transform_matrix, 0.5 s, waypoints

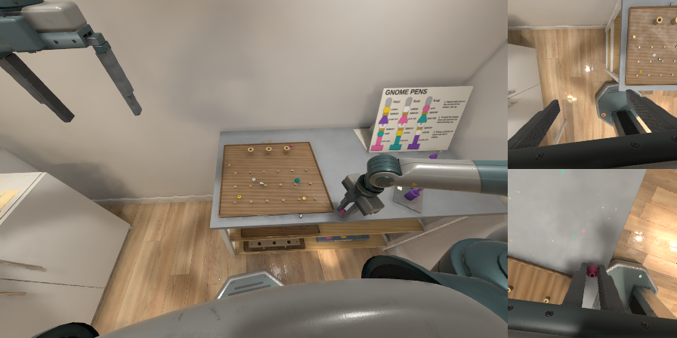R 336 -405 838, -1 0 -100, -100 -6 0, 21. L 504 249 1249, 0 0 -100, 0 -100 0, 128. Base. Camera 129 -15 1458, 61 -11 -79, -18 -98 0
right matrix: 0.055 -0.998 -0.005 0.336 -0.998 -0.055 0.003 -0.405 -0.004 0.005 -1.000 0.838; gripper: 0.021
left matrix: 1.000 0.000 -0.002 0.504 0.000 -1.000 0.001 0.249 -0.002 -0.001 -1.000 1.249; gripper: 0.128
base: 0.000 0.000 0.000

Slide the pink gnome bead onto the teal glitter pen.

right matrix: 0.056 -0.998 -0.004 0.336 -0.998 -0.056 0.003 -0.404 -0.003 0.003 -1.000 0.860; gripper: 0.018
left matrix: 1.000 0.000 -0.002 0.503 0.000 -1.000 0.001 0.249 -0.002 -0.001 -1.000 1.249
